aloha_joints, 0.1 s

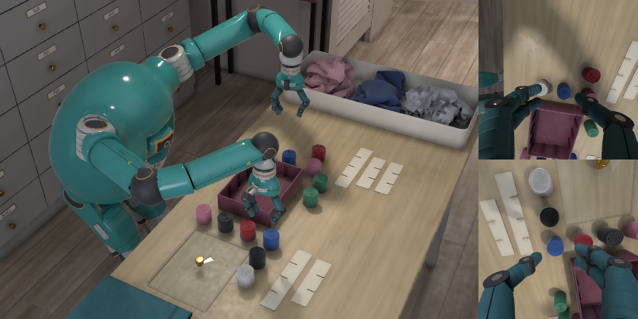R joints 114 60 -66 79 96 -101 -122, 592 -205 134, 0 0 -100, -97 22 0, 50, tips 0 -34 146, 12 33 147, -12 33 147. L joints 127 79 -80 102 -70 96 55, 498 240 177, 0 0 -100, 100 4 0, 50, tips 0 34 146, 12 -33 147, -12 -33 147. Torso joints 380. Base. Camera 1045 -1312 1262, -34 71 -62, 91 41 -2
[2.220, 1.370, -1.401, 1.785, -1.226, 1.679, 0.958, 0.40, 0.000, 0.034, 0.146, 0.012, -0.033, 0.147, -0.012, -0.033, 0.147, 1.983, 1.050, -1.151, 1.374, 1.670, -1.765, -2.125, 0.39, 0.000, -0.034, 0.146, 0.012, 0.033, 0.147, -0.012, 0.033, 0.147, 0.380, 0.000, 0.000, 0.000]

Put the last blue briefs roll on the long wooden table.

[2.217, 1.370, -1.402, 1.784, -1.227, 1.676, 0.956, 0.40, 0.000, 0.034, 0.146, 0.012, -0.033, 0.147, -0.012, -0.033, 0.147, 2.008, 1.120, -1.121, 1.418, 1.707, -1.822, -2.130, 0.40, 0.000, -0.033, 0.146, 0.012, 0.034, 0.147, -0.012, 0.033, 0.147, 0.381, 0.000, 0.000, 0.000]
